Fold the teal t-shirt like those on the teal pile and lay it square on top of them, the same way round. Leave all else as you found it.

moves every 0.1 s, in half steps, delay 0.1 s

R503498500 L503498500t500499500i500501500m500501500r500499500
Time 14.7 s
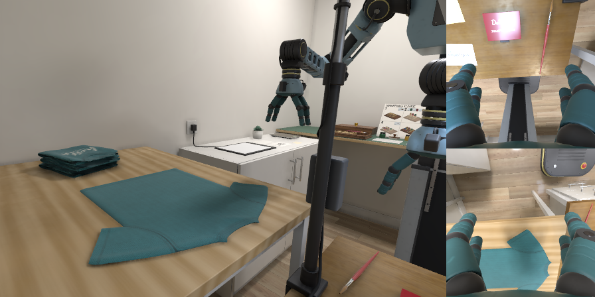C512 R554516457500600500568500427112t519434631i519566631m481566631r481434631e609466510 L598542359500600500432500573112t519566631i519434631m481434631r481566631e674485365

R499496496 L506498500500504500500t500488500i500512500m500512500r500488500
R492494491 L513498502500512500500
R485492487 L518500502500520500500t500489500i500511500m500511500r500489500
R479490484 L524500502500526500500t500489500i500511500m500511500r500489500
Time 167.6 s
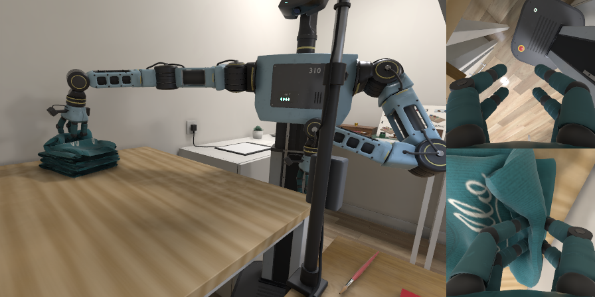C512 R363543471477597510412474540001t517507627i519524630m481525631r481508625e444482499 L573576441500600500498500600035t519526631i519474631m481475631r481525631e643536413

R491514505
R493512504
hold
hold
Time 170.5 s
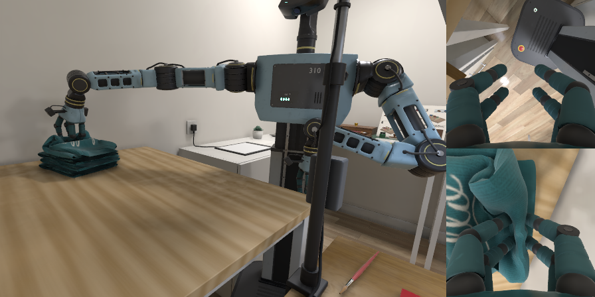C512 R358542473466593515416462539011t519483630i519511630m481512630r481486630e445482500 L573576441500600500498500600035t519526631i519474631m481475631r481525631e643536413

Ri500501501r500499501
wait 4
R504496502
hold
hold
hold
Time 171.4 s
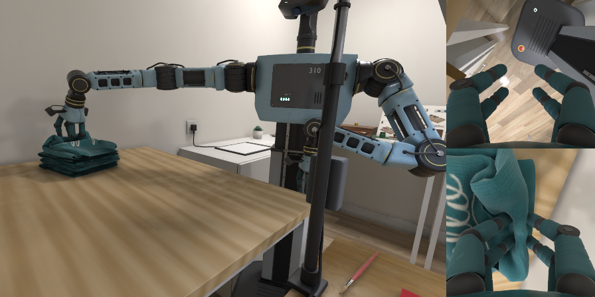C512 R358542473465593515416462539014t519483631i519513631m481513631r481484631e445482500 L573576441500600500498500600035t519526631i519474631m481475631r481525631e643536413

hold
R501492501
R501486501t500498500i500503500m500503500r500498500
R501482501t500494500i500509500m500509500r500493500
R500482503501498501500t500491500i500513500m500513500r500490500
R500482503i500511500r500491500
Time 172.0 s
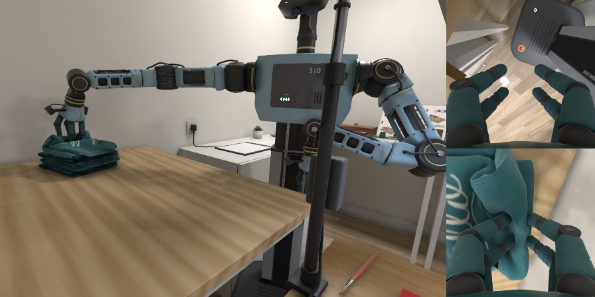C512 R358540473465593515416462539022t519479631i519518631m481518631r481481631e445482500 L573576441500600500498500600035t519526631i519474631m481475631r481525631e643536413

R500484503503500503500
R497486503503500503500
R494488505503500506500
R488488508503500506500
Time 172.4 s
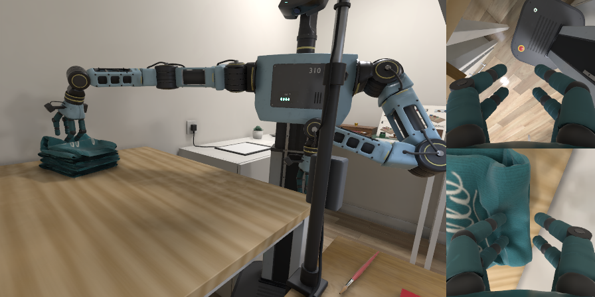C512 R357538473464592516416461538036t519474631i519526631m481526631r481474631e445482500 L573576441500600500498500600035t519526631i519474631m481475631r481525631e643536413

R487488509503500509500
R484490509503500509500
R483492511504500510500
R483494511505500509500
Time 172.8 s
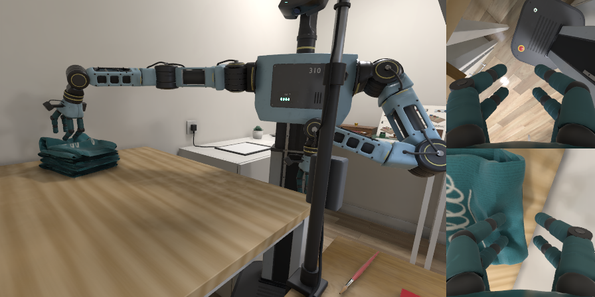C512 R355537474461591518418458537037t519474631i519526631m481526631r481474631e445482499 L573576441500600500498500600035t519526631i519474631m481475631r481525631e643536413

R483496511505500509500
R484500509505500509500
R486502508504500510500
R486504508503500509500
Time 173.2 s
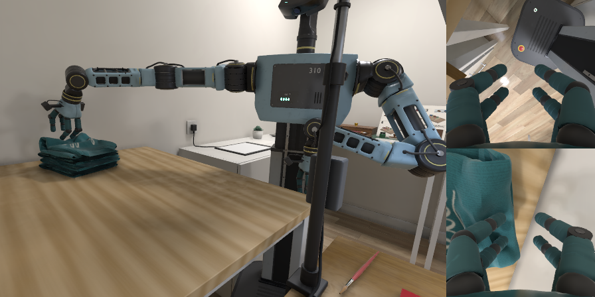C512 R351537476457588520420452536037t519474631i519526631m481526631r481474631e444483498 L573576441500600500498500600035t519526631i519474631m481475631r481525631e643536413

R487504509503500509500
R487506509503500509500
R487506509503500509500
R487508509504500507500
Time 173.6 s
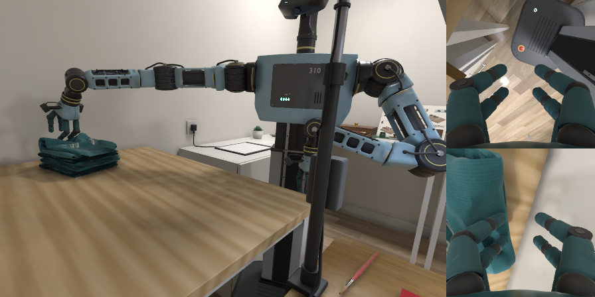C512 R349538477454586521422449535037t519474631i519526631m481526631r481474631e444483497 L573576441500600500498500600035t519526631i519474631m481475631r481525631e643536413

R488508508504500507500
R490510507503500506500
R491508505503500506500
R494506505
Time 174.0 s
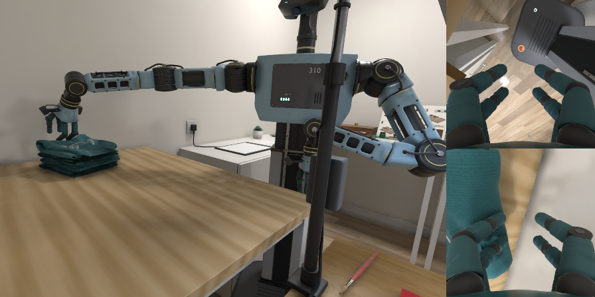C512 R346539478450584523424445534037t519474631i519526631m481526631r481474631e444484495 L573576441500600500498500600035t519526631i519474631m481475631r481525631e643536413

hold
hold
hold
hold
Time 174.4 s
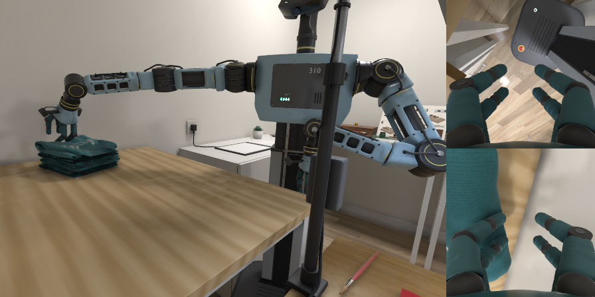C512 R345540479449583524425444534037t519474631i519526631m481526631r481474631e444484494 L573576441500600500498500600035t519526631i519474631m481475631r481525631e643536413

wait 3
Re500494497
R503494500t500490500i500510500m500510500r500490500
R504486502497500500500t500478500i500522500m500522500r500478500
R506478500t500470500i500532500m500532500r500468500
R507468502497500497500t500473500i500529500m500529500r500470500
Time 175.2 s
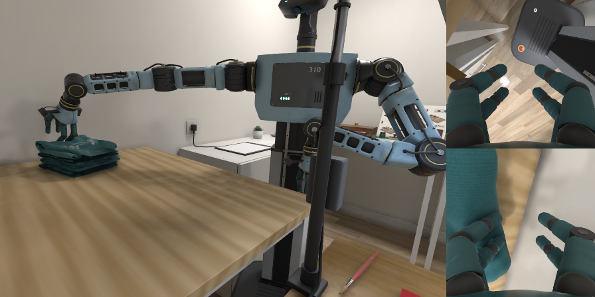C512 R345540479449583523425444534064t519459632i519539632m481539631r481461632e444483495 L573576441500600500498500600035t519526631i519474631m481475631r481525631e643535413

R509458497499500496500t500481499i500522499m500522499r500478499
R514450492496500493500t500484498m500512499r500485498
R522440485495500488500t500492498r500491498
R529430478492500483500t500498500m500502500r500497500
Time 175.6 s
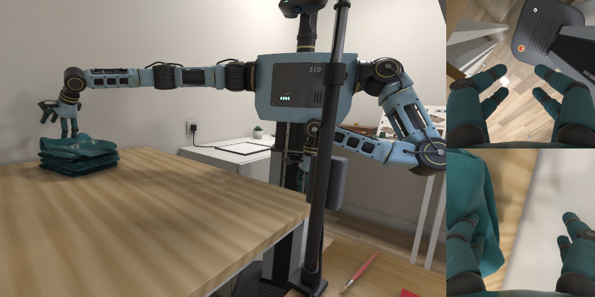C512 R346533478451585522423447535112t519432631i519565631m481565631r481434631e444482495 L573576441500600500498500600035t519526631i519474631m481475631r481525631e643535413

R536426472491500478500t500502500r500501500
R539426466489500477500t500502501r500502501
R544430462488500476500e498470463 Le497502500
R545436461488500476500
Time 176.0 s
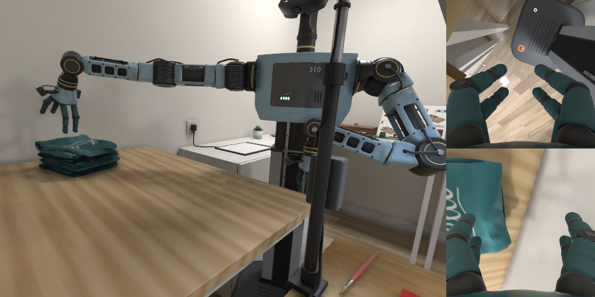C512 R351522473461591517418458537112t519433631i519566631m481566631r481434631e444479492 L573576441500600500498500600035t519526631i519474631m481475631r481525631e643535413

R545440461490500474500t500501500
R550444459490502474500
R551448455488500473500
R551454455488500473500
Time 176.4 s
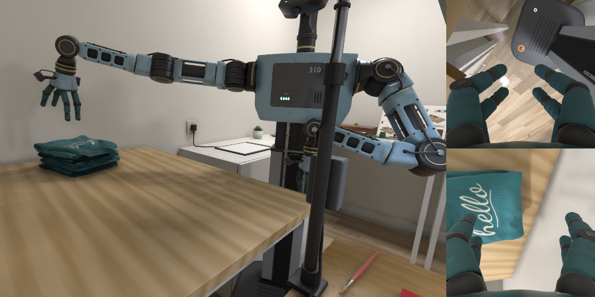C512 R358514466474596511413472540112t519434631i519566631m481566631r481434631e444474485 L573576441500600500498500600035t519526631i519474631m481475631r481525631e643535413

R550458459490500474500e517460413
R547466465491500478500e517466433
R543474473494500481500e513478458
R535482481496500487500e509486478
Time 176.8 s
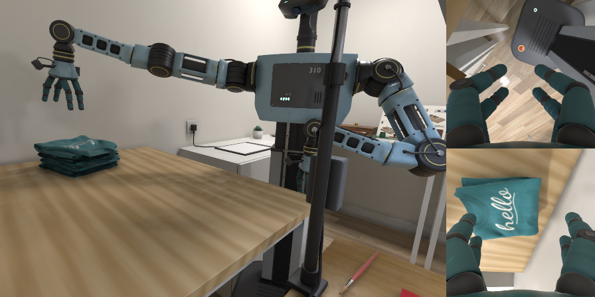C512 R365507460487599505410486541112t519434631i519566631m481566631r481434631e446468475 L573576441500600500498500600035t519526631i519474631m481475631r481525631e643536413

R524486491497500491500e506490486
Re506494489
R510494499
hold
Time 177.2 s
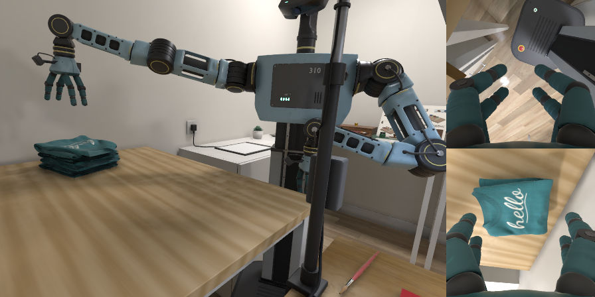C512 R368506458492600503409491541112t519434631i519566631m481566631r481434631e446467473 L573576441500600500498500600035t519526631i519474631m481475631r481525631e643536413

hold
hold
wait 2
R514500495e488534552
R530500491500500503500
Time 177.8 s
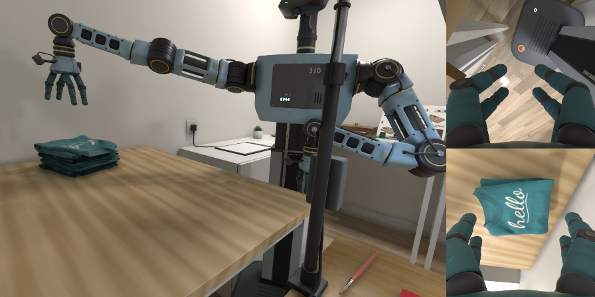C512 R369505458492600504409491541112t519434631i519566631m481566631r481434631e446467474 L573576441500600500498500600035t519526631i519474631m481475631r481525631e643536413

R550502489501502504500
R570502490503502506500
R585502486503500506500
R595504482503500506500
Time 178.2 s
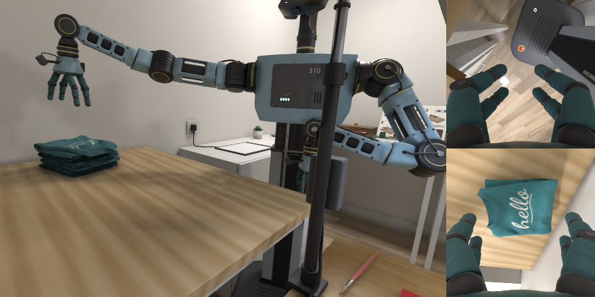C512 R374506456489599505410488541112t519434631i519566631m481566631r481434631e444475488 L573576441500600500498500600035t519526631i519474631m481475631r481525631e643536413

R603506478503500506500
R607508477504500507500
R611508476504500507500
R614508476504500507500
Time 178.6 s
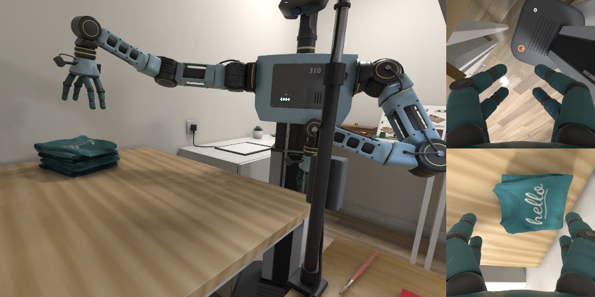C512 R388507452484598507410482541112t519434631i519566631m481566631r481434631e445478502 L573576441500600500498500600035t519526631i519474631m481475631r481525631e643536413

R614508476504500507500
R614508476504500507500
R610506477504500507500
R607506477503502506500
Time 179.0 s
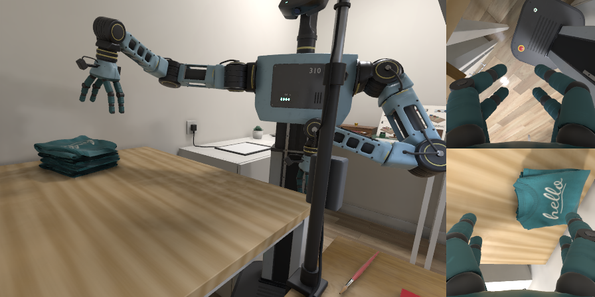C512 R407508448477597509412476540112t519434631i519566631m481566631r481434631e447478510 L573576441500600500498500600035t519526631i519474631m481475631r481525631e643536413

R600506478504502504500
R591506478504502504500
R583504480504500504500
R573504484503500506500
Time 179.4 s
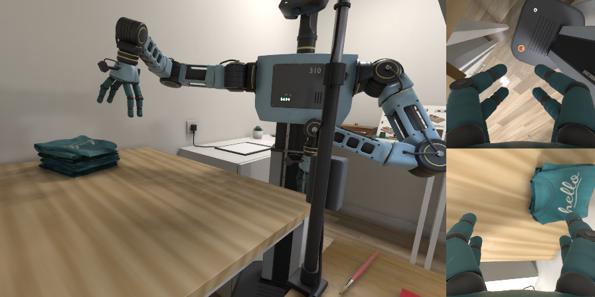C512 R422509444474596512413471540112t519434631i519566631m481566631r481434631e447478510 L573576441500600500498500600035t519526631i519474631m481475631r481525631e643536413

R553502489
hold
R516500499
hold
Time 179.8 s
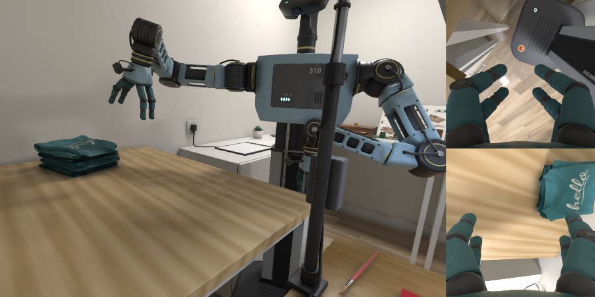C512 R429510442471595513414469540112t519434631i519566631m481566631r481434631e447478509 L573576441500600500498500600035t519526631i519474631m481475631r481525631e643536413

hold
hold
hold
hold
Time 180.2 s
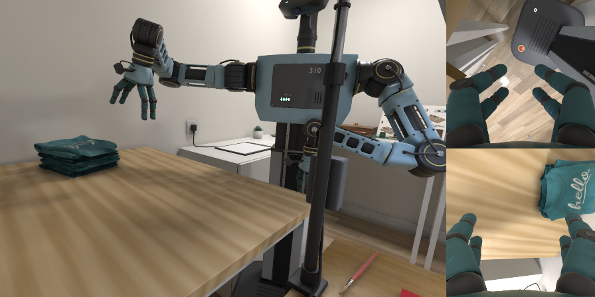C512 R430510442472595513414469540112t519434631i519566631m481566631r481434631e447478509 L573576441500600500498500600035t519526631i519474631m481475631r481525631e643536413

hold
hold
hold
hold
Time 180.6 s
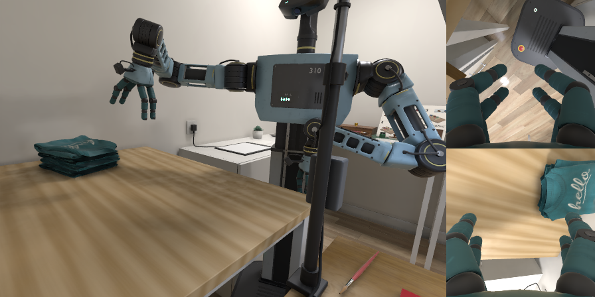C512 R430510442472595513414469540112t519434631i519566631m481566631r481434631e447478509 L573576441500600500498500600035t519526631i519474631m481475631r481525631e643536413

done
